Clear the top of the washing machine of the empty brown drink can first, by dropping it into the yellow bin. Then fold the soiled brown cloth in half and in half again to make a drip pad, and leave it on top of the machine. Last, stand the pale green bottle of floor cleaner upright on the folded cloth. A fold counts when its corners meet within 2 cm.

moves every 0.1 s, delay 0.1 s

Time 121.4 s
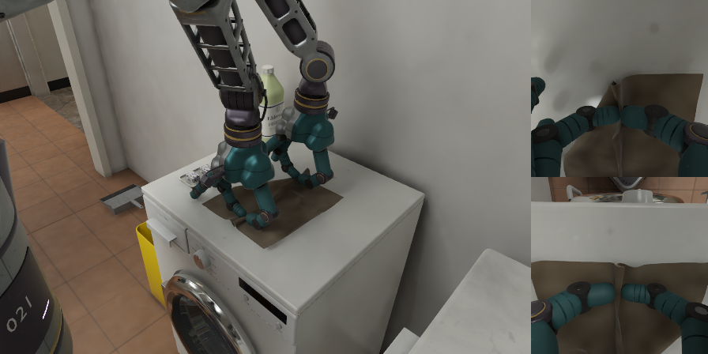C534 R489663442500600500429500570007t500479707i537664707m500515710r463664707e463498366 L523658476492599508570511430000t500516707i537375732m500489711r463376732e459484462

Rt500504501m500496501
Rt500504500m500495500
Rt500505500m500495500
Rt500504500m500495500
Rt500501499i500499501m500498499
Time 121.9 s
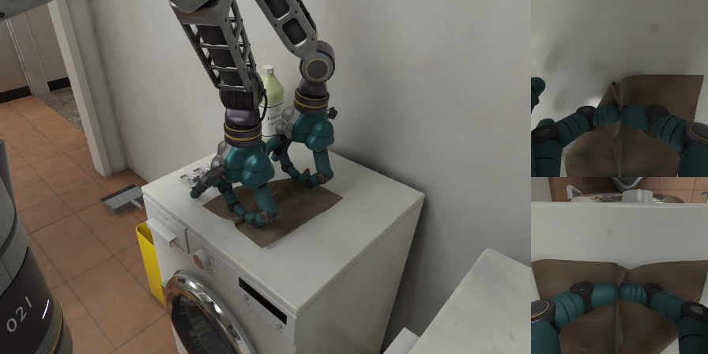C534 R489663442500600500429500570000t500483708i537664707m500511711r463664707e463498366 L523658476492599508570511430000t500516707i537375732m500489711r463376732e459484462

Rt500503498i500494505m500494497r500496503
Rt500505497i500490508m500492495r500490508
Ri500490508m500492496r500490508
Ri500490508r500490508
R499500498i500490508r500490508
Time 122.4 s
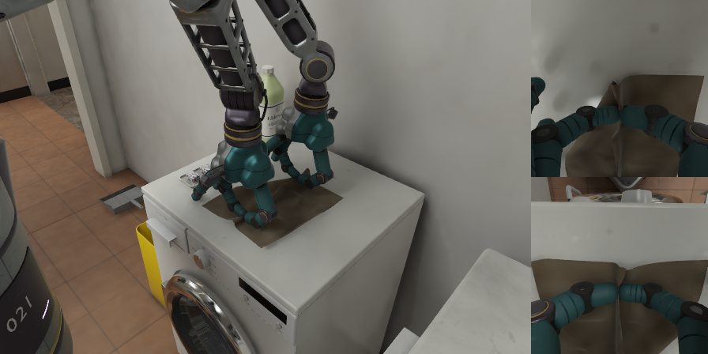C534 R489663442500600501429499570000t500483708i537657713m500510710r463657713e463498366 L523658476492599508570511430000t500516707i537375732m500489711r463376732e459484462

Ri500490507r500490508
Ri500490507r500490507
Ri500489507r500490507
Ri500489507r500489507
Ri500489507r500489507
